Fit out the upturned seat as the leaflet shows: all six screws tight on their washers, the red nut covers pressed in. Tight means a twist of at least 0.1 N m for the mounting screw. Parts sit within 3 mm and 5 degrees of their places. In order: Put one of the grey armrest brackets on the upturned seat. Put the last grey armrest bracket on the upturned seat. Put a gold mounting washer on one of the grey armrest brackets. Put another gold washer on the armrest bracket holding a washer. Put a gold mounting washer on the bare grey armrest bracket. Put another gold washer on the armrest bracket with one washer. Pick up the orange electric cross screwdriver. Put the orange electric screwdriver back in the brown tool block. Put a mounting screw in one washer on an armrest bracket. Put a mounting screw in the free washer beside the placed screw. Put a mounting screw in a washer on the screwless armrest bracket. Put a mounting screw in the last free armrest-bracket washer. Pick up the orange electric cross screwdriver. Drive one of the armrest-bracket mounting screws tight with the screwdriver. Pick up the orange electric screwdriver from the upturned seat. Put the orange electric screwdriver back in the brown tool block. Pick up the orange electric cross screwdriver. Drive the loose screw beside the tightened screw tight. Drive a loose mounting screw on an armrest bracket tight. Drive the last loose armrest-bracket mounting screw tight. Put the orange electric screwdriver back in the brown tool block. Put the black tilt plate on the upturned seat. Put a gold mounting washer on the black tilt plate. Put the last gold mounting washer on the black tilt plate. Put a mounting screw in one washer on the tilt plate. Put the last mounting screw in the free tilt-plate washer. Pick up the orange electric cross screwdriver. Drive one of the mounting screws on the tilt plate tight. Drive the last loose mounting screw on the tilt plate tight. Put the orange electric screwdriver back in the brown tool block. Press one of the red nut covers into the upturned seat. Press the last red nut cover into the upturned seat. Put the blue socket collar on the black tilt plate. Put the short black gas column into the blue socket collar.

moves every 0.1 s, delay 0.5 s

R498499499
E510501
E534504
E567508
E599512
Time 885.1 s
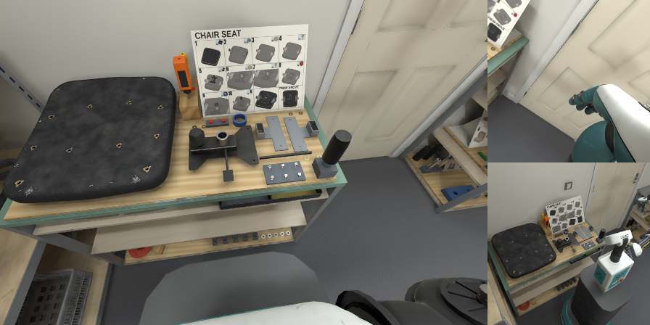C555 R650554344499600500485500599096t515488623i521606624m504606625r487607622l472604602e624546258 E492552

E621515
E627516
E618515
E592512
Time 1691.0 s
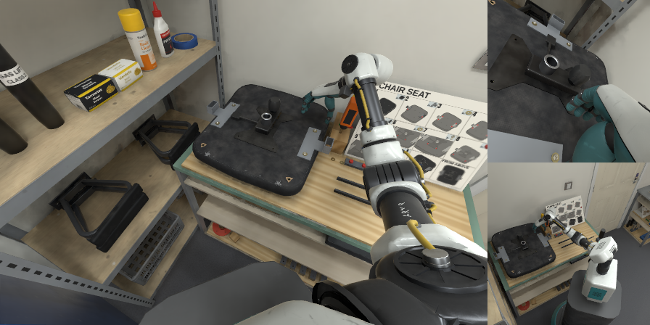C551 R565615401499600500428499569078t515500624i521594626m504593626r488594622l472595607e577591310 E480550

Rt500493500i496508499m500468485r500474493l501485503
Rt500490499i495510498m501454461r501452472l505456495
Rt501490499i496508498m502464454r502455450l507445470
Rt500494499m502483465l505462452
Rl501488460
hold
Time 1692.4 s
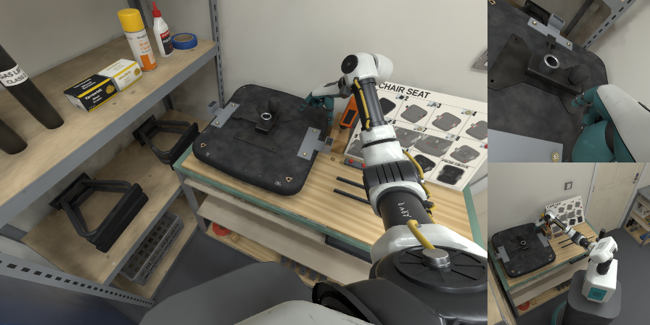C551 R565615402500600500428500569071t515488623i515605624m506543575r490540569l478539561e577591310 E480550

Rt500505493i501491498
Rt501511485i501495500
Rt501511484i501496500
Rt500510488
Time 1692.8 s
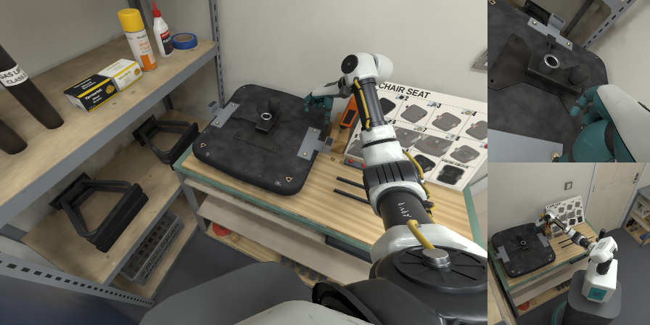C551 R565615402500600500428500569044t515503626i515582616m506543575r490540566l479539560e577591310 E480550

Rt501509495
Rt501508499
Rt500503499i500495498m500500498r500501499l500500499
Rt500501499i499500500m500500499r500501500l501500500
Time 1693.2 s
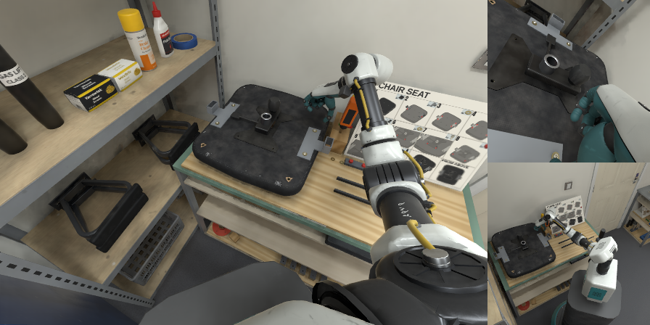C551 R564615402500600500428500569031t516510619i517570608m506543575r490540566l479539559e577591310 E480550

Rt500501499i500498499
Rt501500500i499503501m500500501l500500501
Rt501502500i500502500
Rt500502500
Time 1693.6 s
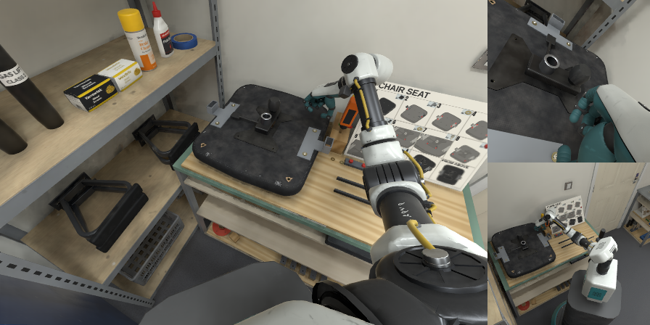C551 R564615402500600500428500569018t517522607i518568608m506543575r490540566l479539559e577591310 E480550

hold
hold
B501502497
B503512487
B508527473
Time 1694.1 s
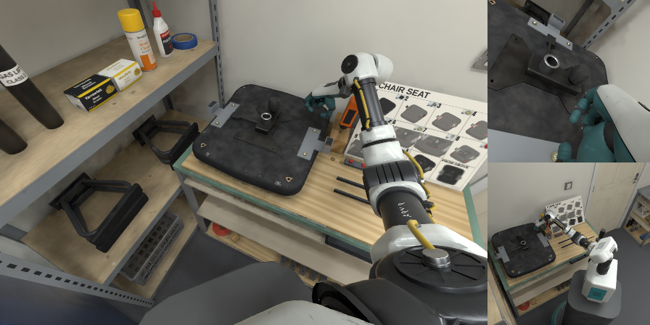C551 R564615402500600500428500569016t517524606i517568608m506543574r490541566l478539560e577591310 E480550

B512539460
B514543455
B512538461
B508527472
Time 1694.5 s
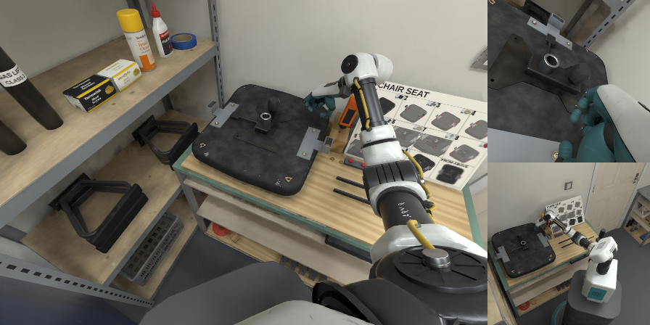C551 R565615401499600500428499569015t517526606i517569607m506543574r490541566l478539560e577591310 E480550

hold
hold
hold
hold
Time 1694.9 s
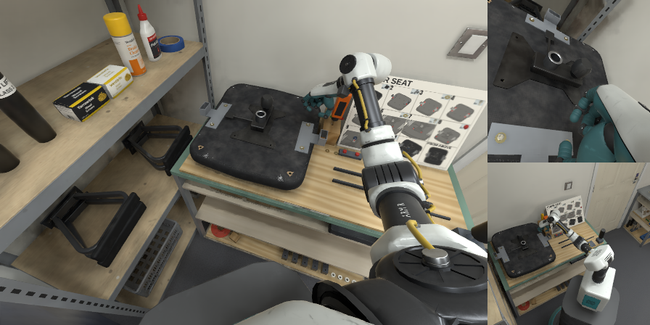C551 R563616399500600500427500569015t517526606i517569607m506543574r490541566l478539560e577594310 E480550

hold
hold
hold
hold
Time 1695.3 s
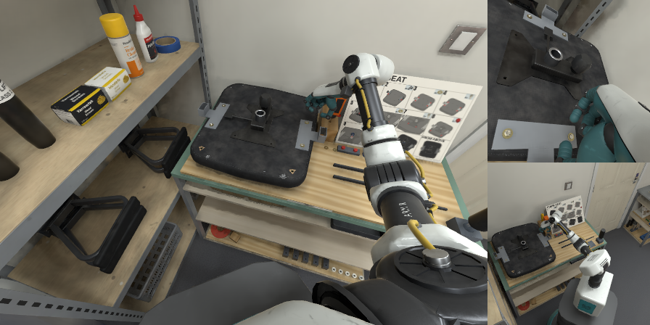C551 R564620403499600500427500568015t517526606i517569607m506543574r490541566l478539560e576595312 E480550

hold
hold
hold
Rt501500500i500500501
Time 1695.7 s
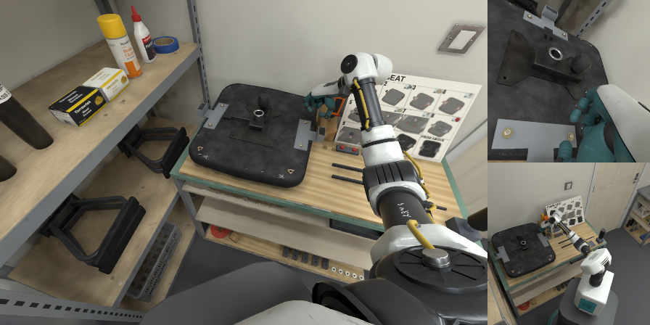C551 R560619403500600500427500568015t517526606i517569607m506543574r490541566l478539560e574596312 E480550

Rt515508503i499511506m499500508r500500502
Rt538525500i500537509m498514534r500499517l501499507
Rt547544488i502561497m497559550r496527549l496510532
Rt534556474i509559485m498602523r492579545l486547543
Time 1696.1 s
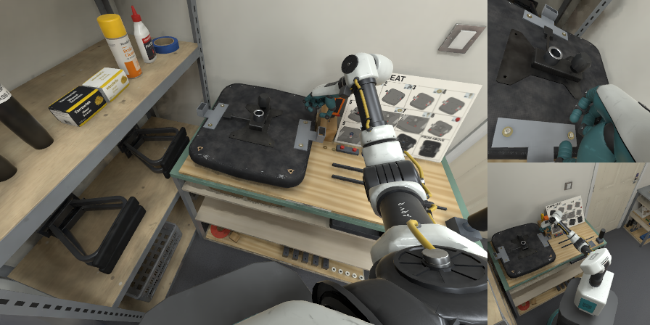C551 R567616401499600500427500569015t517526606i517569607m506543574r490541566l478539560e579592310 E480550

Rt504556467i508534484m500591497r493599515l479579520
Rt493537475i507514490m501551480l483572495
Rt491518486i503505495m501512491r501525489l492534487
Rt494502499i498491509m500492505r501504497l500507494
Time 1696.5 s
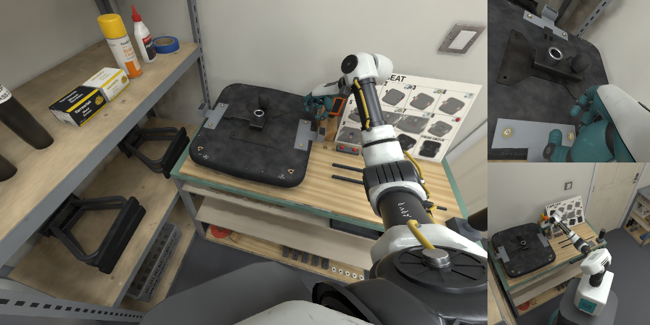C551 R561620403500600500427500568015t543539610i516592617m505547597r490539577l479538564e574596312 E480550

Rt495485510i491460526m499454518r501477512l502492506
Rt487469515i491427528m500411499r504428506l509455512
Rt476458509i495422515m502411462r506408471l516426489
Rt469457499i499449502m503445453r505433451l516435465
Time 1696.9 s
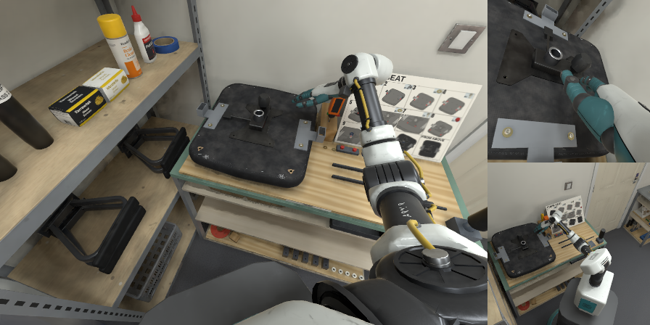C551 R561620403500600500427500568029t562600575i525641600m504647608r483636606l459616592e574596312 E480550

Rt476470493i501478497r503474458l514469457
Rt487486495i500494498l506495476
Rt495496496i500496499m500499494r501499494l502499493
R500498499500501500500t498498499i500496499r500500495l500500497
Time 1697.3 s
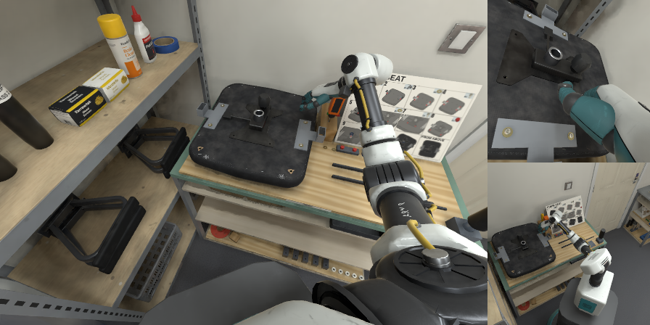C551 R561620403500600500427500568000t551582587i516589628m503577621r486587619l463589604e574596312 E480550

R504499499501503500500t498498499m500500497
R508500498502507501500t499499499
R513500498503511502500t499500499
R518500498504514502500
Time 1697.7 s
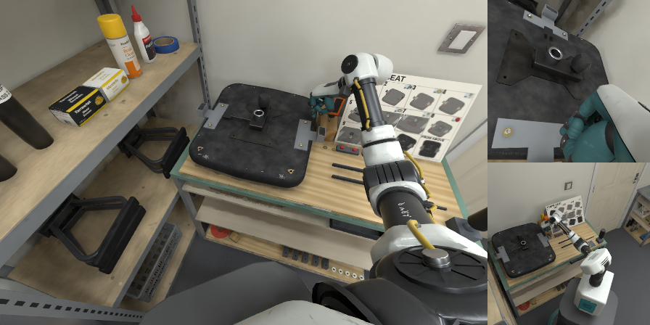C551 R561620403500600500427500568000t523546582i517551625m506544578r490540570l478539561e574596312 E480550

R520501498505516503500
R521502498505517503500
R521502498505517503500
R520503499504517502500
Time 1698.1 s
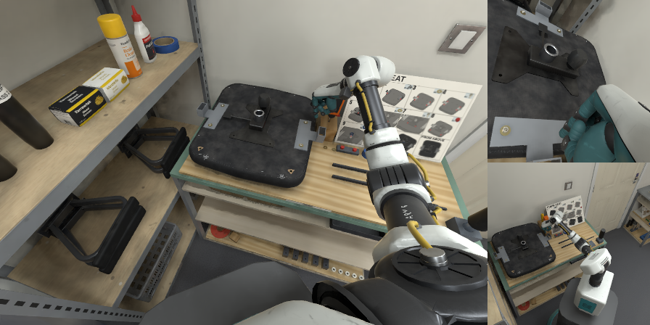C551 R563620403499600502432498573000t522544581i517549625m506544574r490540566l478539559e576596310 E480550

R518505499504517502500
R517507500504517502500
R516510499504517502500
R515513499504517501500
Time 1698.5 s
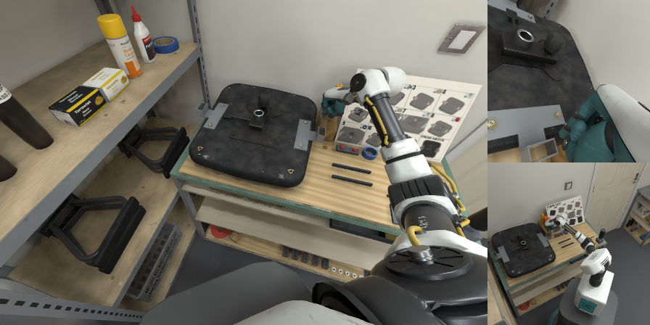C551 R578617401496600509451491587000t521544581i517549625m506544574r490540566l478539559e591592300 E480550

R512517499503518501500
R509521501503518500500
R507529502502518500500
R506535503502517500500
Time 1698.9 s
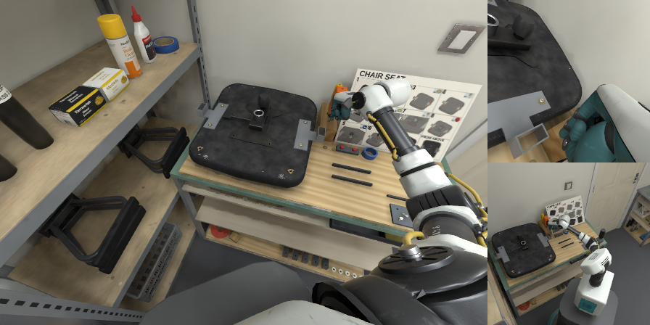C551 R586620401496599515473484595000t521544581i517549625m506544574r490540566l478539559e598591293 E480550

R504541502501513500500
R502543502501508499500
R500540502501504499500
R498532502
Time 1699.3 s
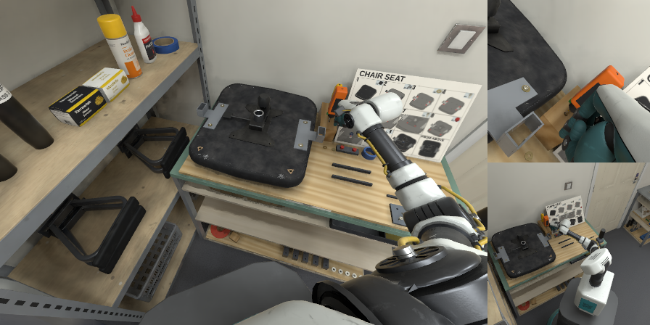C551 R591628402499598520498480598000t521544581i517549625m506544574r490540566l478539559e597596288 E480550

R498523501
R499516500
R499507499
hold
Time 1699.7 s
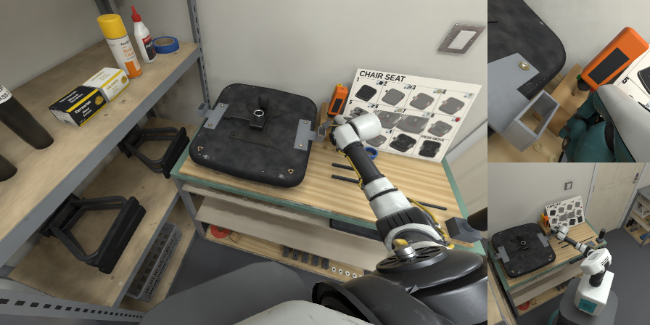C551 R587650405502598521513479597000t521544581i517549625m506544574r490540566l478539559e582610290 E480550

R499498499
hold
hold
hold
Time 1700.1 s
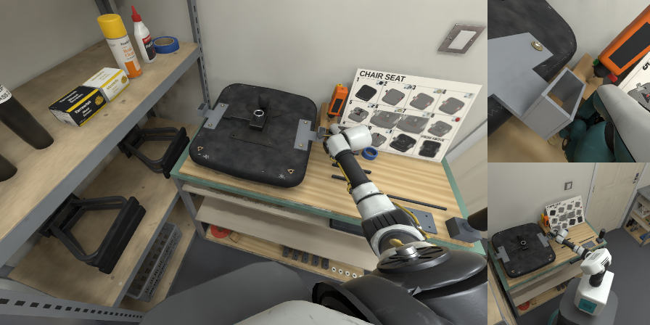C551 R587659406502598521514479597000t521544581i517549625m506544574r490540566l478539559e576614291 E480550

hold
R499500499
R499502500
R499504500
R499504500
R499504500
R499503500
R500503499
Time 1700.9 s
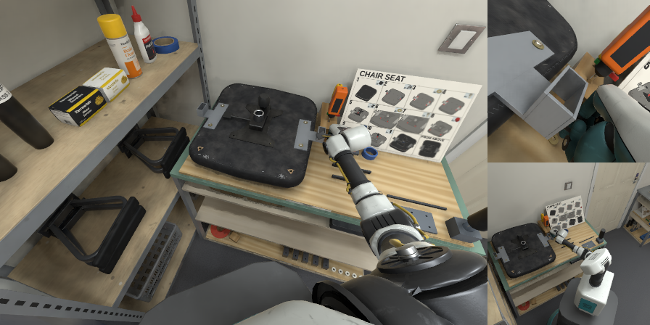C551 R587660406502598522514478597000t521544581i517549625m506544574r490540566l478539559e575615292 E480550

R500502499
R499501499
hold
R499499499
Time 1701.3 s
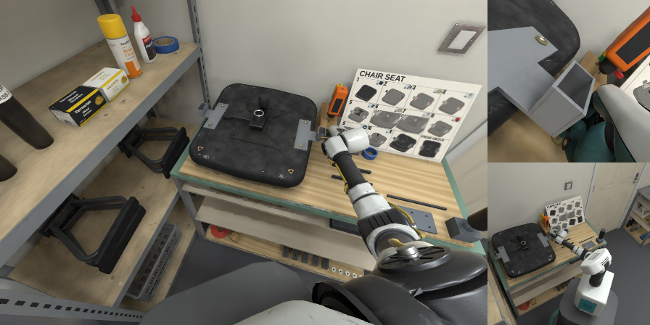C551 R587662407502598522513478597000t521544581i517549625m506544574r490540566l478539559e574615292 E480550

R500499499
hold
R499499499
R499500499i500499500
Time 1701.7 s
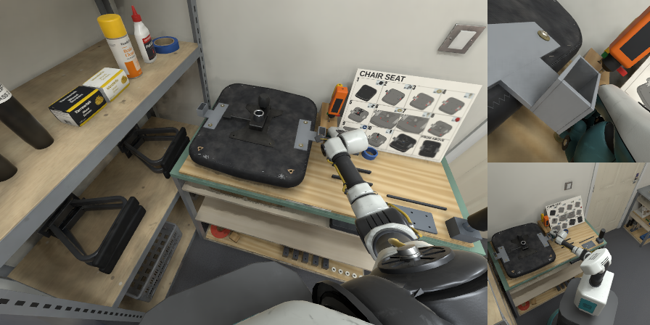C551 R587664407502598522514478597000t521544581i517549625m506544574r490540566l478539559e573615293 E480550

hold
R499498499
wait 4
Ri500499500
R499498498
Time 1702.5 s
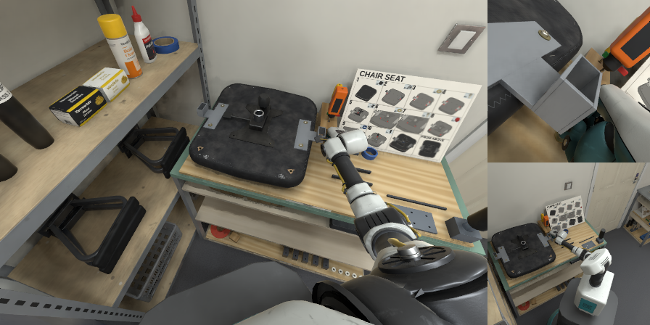C551 R587664407502598522514478597000t521544581i517548625m506544574r490540566l478539559e573615293 E480550

R499499497
R499499496
R499499496i500501500
R499499495
R498499493
R498498493
R498498493
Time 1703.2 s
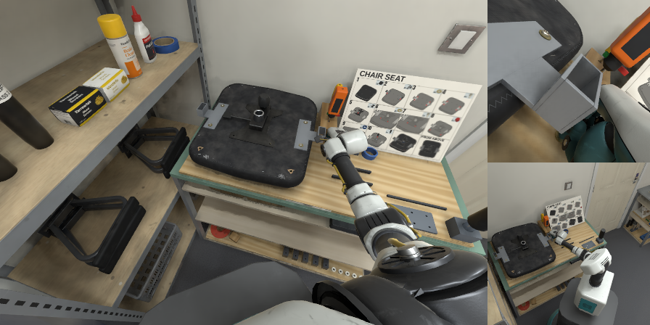C551 R587664407502598522513478597000t521544581i517547624m506544574r490540566l478539559e573615293 E480550

R498498493i499503501
R498498493
R499498493
R499499494i500502501
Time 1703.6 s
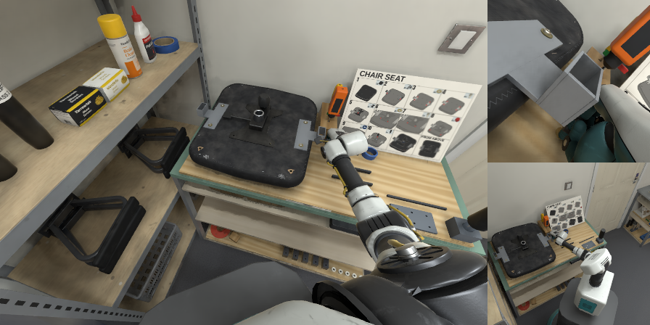C551 R586665405502598522514478597000t521544580i518546624m506544574r490540566l478539559e574616291 E480550

R499499495
R498499496
hold
hold
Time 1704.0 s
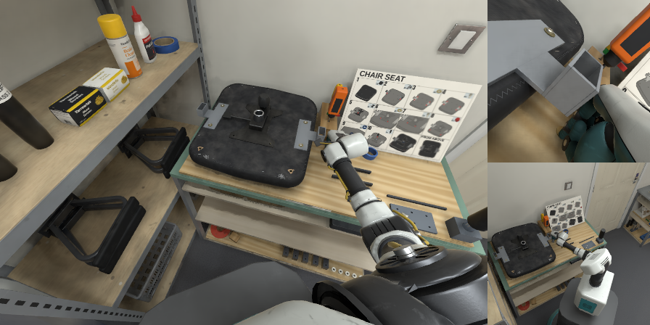C551 R586664403502598522513478597000t521544581i517547624m506544574r490540566l478539559e576616288 E480550

Ri500499500
hold
Ri500498499
R499498499
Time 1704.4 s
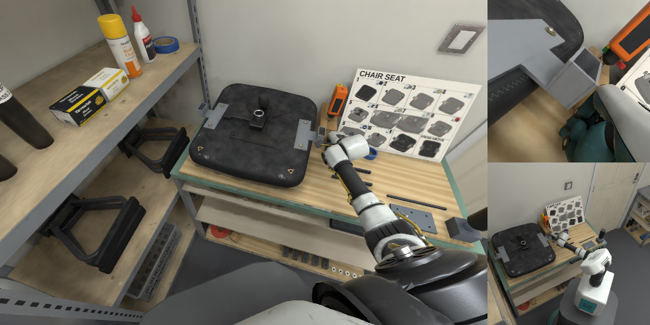C551 R586664401502598522513478597000t521544581i517550625m506544574r490540566l478539559e577617286 E480550

R500495499
R501492500499501500500
R504488501
R508486502i500502501
R513490503
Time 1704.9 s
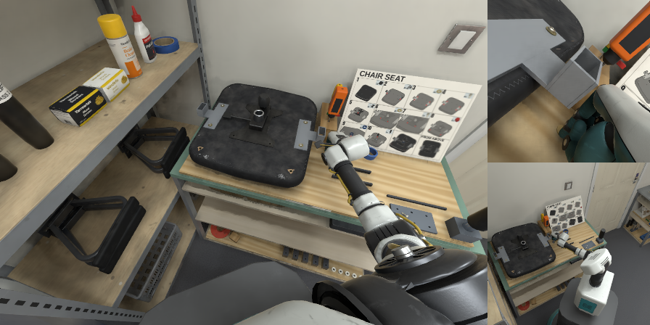C551 R586665401502598522514478597000t521544581i517547624m506544574r490540566l478539559e577617286 E480550

R515495504
R515498503
R513498502
R509498502
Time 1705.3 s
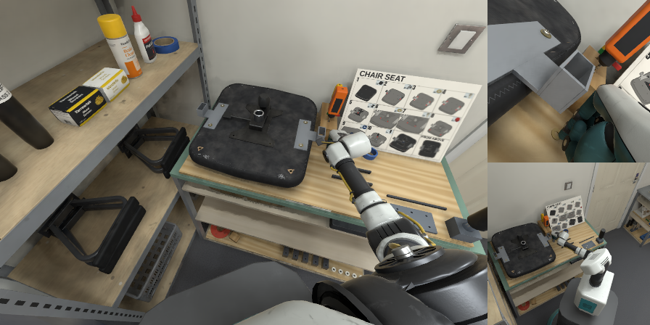C551 R587662401502598521514479597000t521544580i518546624m506544574r490540566l478539559e578616287 E480550

R506498501
hold
R501498499
hold
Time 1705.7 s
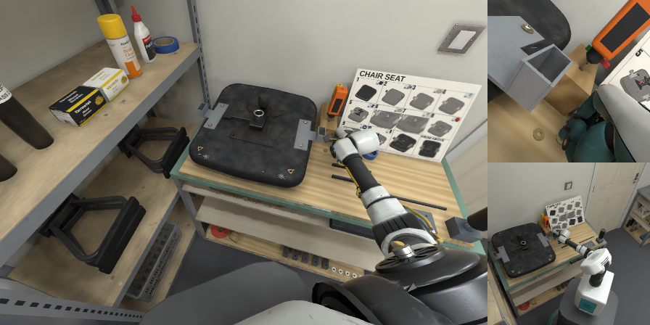C551 R599656400503598520515479597000t521544581i518548625m506544574r490540566l478539559e585609286 E480550

hold
hold
R499499499
R498501500
